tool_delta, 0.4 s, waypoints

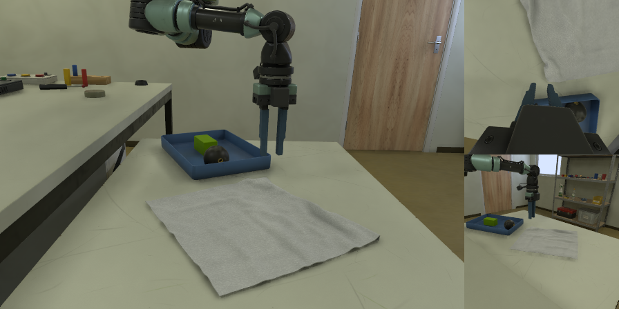R 89 222 708, 1 100 0, -98 1 -22, 24. Camera 1019, 1 32 95, 100 -2 0

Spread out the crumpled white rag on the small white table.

R504527506501501550500
